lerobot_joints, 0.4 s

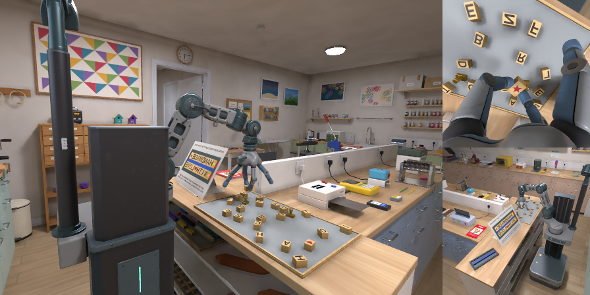R joints 128 -22 19 95 0 66 -84, -149 -514 123, 0 -1 -100, 93 -37 0, 21, tips 0 -19 158, 113 0 146, 0 20 157, -113 0 146. Torso joints 576. Base. Camera -852 180 417, 79 -60 -13, -60 -80 3
{"j1.pos": 127.8, "j2.pos": -22.2, "j3.pos": 18.6, "j4.pos": 94.8, "j5.pos": 0.2, "j6.pos": 66.0, "j7.pos": -84.2, "grip.pos": 13, "thumb_x.pos": 0.0, "thumb_y.pos": -19.2, "thumb_z.pos": 157.5, "index_x.pos": 113.4, "index_y.pos": 0.0, "index_z.pos": 146.1, "middle_x.pos": 0.0, "middle_y.pos": 20.4, "middle_z.pos": 157.5, "ring_x.pos": -113.5, "ring_y.pos": 0.0, "ring_z.pos": 146.2, "t1.pos": 576.4, "forward.pos": 0.0, "left.pos": 0.0, "turn_left.pos": 0.0}

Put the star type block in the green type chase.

{"j1.pos": 122.0, "j2.pos": -28.0, "j3.pos": 0.4, "j4.pos": 111.5, "j5.pos": -0.5, "j6.pos": 68.2, "j7.pos": -58.0, "grip.pos": 4, "thumb_x.pos": 0.0, "thumb_y.pos": -16.8, "thumb_z.pos": 156.6, "index_x.pos": 113.3, "index_y.pos": 0.0, "index_z.pos": 146.1, "middle_x.pos": 0.0, "middle_y.pos": 15.6, "middle_z.pos": 155.4, "ring_x.pos": -113.5, "ring_y.pos": 0.0, "ring_z.pos": 146.1, "t1.pos": 575.8, "forward.pos": 0.0, "left.pos": 0.0, "turn_left.pos": 0.0}
